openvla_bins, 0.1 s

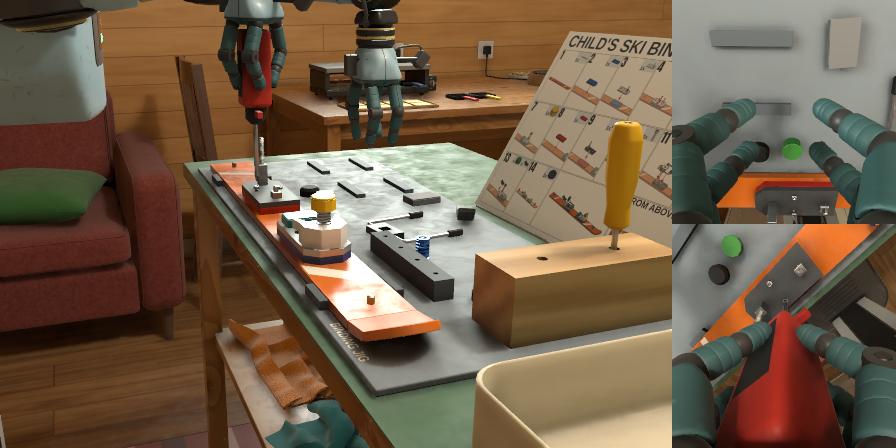R -117 -207 1045, -3 95 32, -40 28 -87, 15, tips 21 -15 128, 19 16 128, -19 17 129, -19 -19 130. L 60 -144 1153, 0 95 30, 34 28 -90, 39, tips 19 28 131, 19 -28 131, -19 -28 131, -19 28 131. Base. Camera 1140, 0 -95 -30

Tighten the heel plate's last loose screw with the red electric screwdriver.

128 128 128 128 128 128 1 128 128 128 128 128 128 128 128 128 128 128 128 128 128 128 128 128 128 92 128 128 128 128 128 128 128 128 128 128 128 128 128 128 128
